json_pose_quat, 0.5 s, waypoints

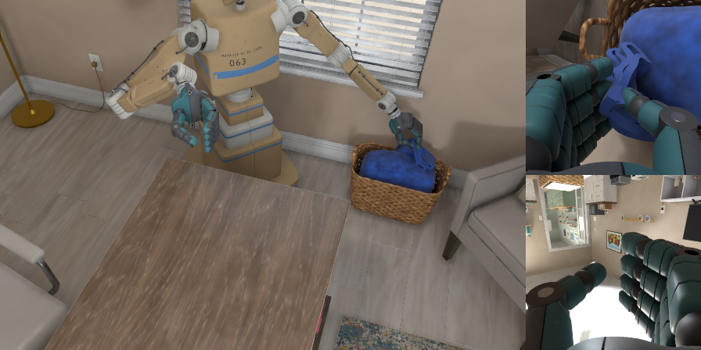R 685 -425 1143, 98 -18 -13, 18 98 0, 17, tips 0 -23 180, 43 20 184, 14 20 184, -14 20 184, -43 20 184. L 454 751 427, 56 42 -71, -39 -63 -67, 3, tips 0 18 179, 43 -11 183, 14 -11 183, -14 -11 183, -43 -11 183. Camera 1728 -751 2145, -61 31 -73, 45 89 0
{"right": {"position": [0.685, -0.425, 1.143], "rotation": [0.656, 0.067, 0.749, -0.060], "gripper": 0.017, "thumb": [0.000, -0.023, 0.180], "index": [0.043, 0.020, 0.184], "middle": [0.014, 0.020, 0.184], "ring": [-0.014, 0.020, 0.184], "little": [-0.043, 0.020, 0.184]}, "left": {"position": [0.454, 0.751, 0.427], "rotation": [0.311, -0.876, 0.299, -0.214], "gripper": 0.003, "thumb": [0.000, 0.018, 0.179], "index": [0.043, -0.011, 0.183], "middle": [0.014, -0.011, 0.183], "ring": [-0.014, -0.011, 0.183], "little": [-0.043, -0.011, 0.183]}}

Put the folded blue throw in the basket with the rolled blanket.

{"right": {"position": [0.685, -0.426, 1.143], "rotation": [0.658, 0.068, 0.747, -0.061], "thumb": [0.000, -0.024, 0.180], "index": [0.043, 0.019, 0.184], "middle": [0.014, 0.019, 0.184], "ring": [-0.014, 0.021, 0.184], "little": [-0.043, 0.019, 0.184]}, "left": {"position": [0.459, 0.735, 0.427], "rotation": [0.306, -0.876, 0.306, -0.213], "gripper": 0.001, "thumb": [0.000, 0.007, 0.175], "index": [0.043, -0.005, 0.181], "middle": [0.014, -0.005, 0.181], "ring": [-0.014, -0.005, 0.181], "little": [-0.043, -0.005, 0.181]}}
